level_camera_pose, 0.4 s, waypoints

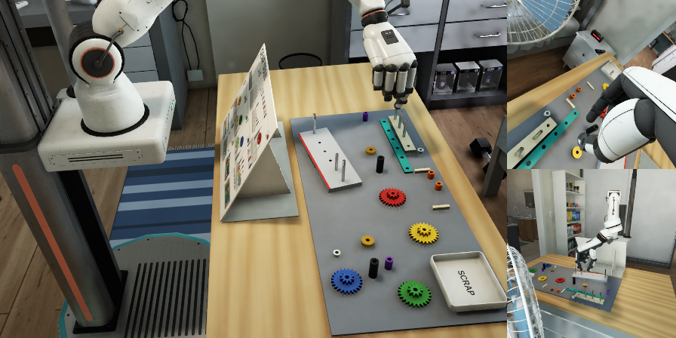R 316 677 1102, 0 100 -5, 34 -5 -94, 10, tips 21 44 176, 22 89 178, 9 62 105, -14 57 94, -31 56 85. Base. Camera 842, -5 63 78, 100 7 0
R579669525500600495534495406010t500500500i500500500m500500500r500500500l500500500 B500500500

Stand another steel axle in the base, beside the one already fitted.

R591678533503600496554495416010t500501500
